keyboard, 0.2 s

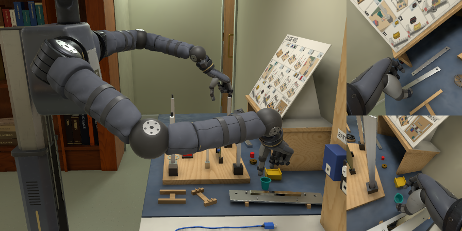R 275 472 930, -14 98 15, 73 0 68, 30, tips 15 15 124, 15 78 125, 6 43 74, -10 40 66, -22 39 60. L 207 389 1461, 0 100 0, -100 0 1, 35, tips 15 -12 124, 15 -81 125, 7 -44 74, -10 -40 66, -21 -39 60. Base. Camera 1362, -1 30 95, 100 2 0

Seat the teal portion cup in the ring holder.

R> d1 f3 L> x1
